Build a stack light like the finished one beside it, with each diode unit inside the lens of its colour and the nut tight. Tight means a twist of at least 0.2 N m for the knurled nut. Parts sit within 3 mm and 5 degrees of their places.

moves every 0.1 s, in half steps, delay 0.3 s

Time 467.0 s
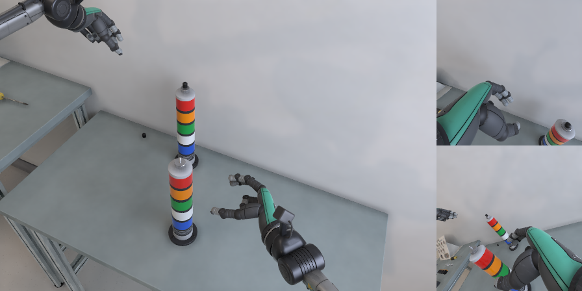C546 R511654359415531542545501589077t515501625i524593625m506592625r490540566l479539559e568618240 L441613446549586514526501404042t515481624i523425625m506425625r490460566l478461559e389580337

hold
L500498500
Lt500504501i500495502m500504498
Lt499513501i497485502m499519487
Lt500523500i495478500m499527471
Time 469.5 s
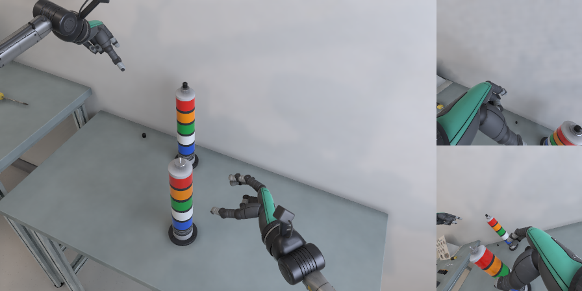C546 R511654359415531543545501589077t515501625i524593625m506592625r490540566l479539559e570628238 L440623448549586516530500405071t515512623i515396624m506456574r490460566l478461559e389593339

R498498499e511536502 L500542500e490552508
Re511536502 L500542500e490554508
Re510534503 L500542500e490556508
Re511532504 L500544500e490556508
Re511534504 L498546499e490558508
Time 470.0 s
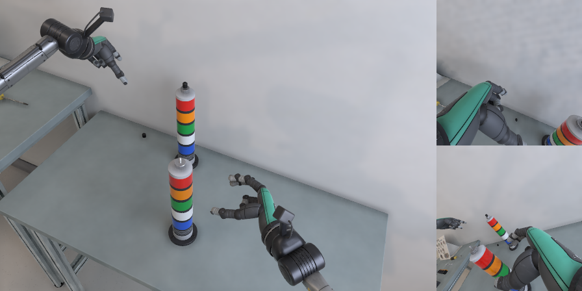C546 R511654359415531543545501589077t515501625i524593625m506592625r490540566l479539559e572637238 L440634448549586516530500405071t515512623i515396624m506456574r490460566l478461559e387606341

Re510532506 L500546500e490558508
Re510530506 L503544499e492554509
Re511530509 L500542500e492552509
Re511534509 L500542500e492556509
Re511534509 L500540500e492556509
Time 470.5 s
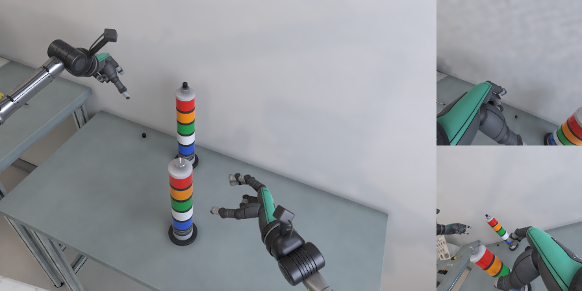C546 R510653359415531543545501589077t515501625i524593625m506592625r490540566l479539559e574646239 L440646448549586516530500405071t515512623i515396624m506456574r490460566l478461559e384621343

Re510532511 L500542500e492556509
Re510532511 L500540500e494554510
Re511532513 L498540499e494554510
Re511534513 L501538498e494556510
Re510536515 L500538500e496556511
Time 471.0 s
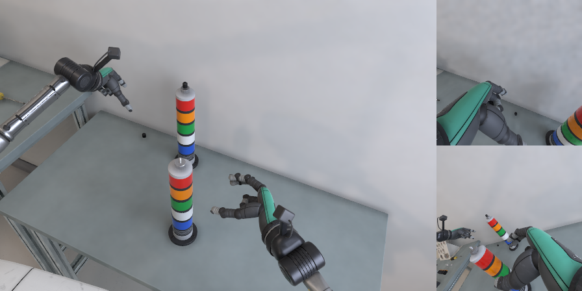C546 R511653359415531543545501589077t515501625i524593625m506592625r490540566l479539559e577655241 L441657448549586516530500405071t515512623i515396624m506456574r490460566l478461559e382636346

Re510534515 L500538500e496554511
Re511534516 L501538498e496554511
Re510536518 L501540498e496558511
Re509536520 L498538499e497558512
Re509534520 L500538500e498556511
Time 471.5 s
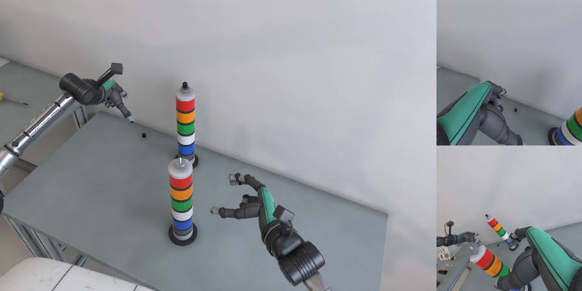C546 R510653359415531543545501589077t515501625i524593625m506592625r490540566l479539559e580664245 L441668448549586516530500405071t515512623i515396624m506456574r490460566l478461559e380650348

Re509534520 L500536500e498554511
Re508534521 L500534500e500554512
R500502500e508534521 L498532499e500554512
Re509532524 L498530499e500552512
Re508534526 L501528498e501554514
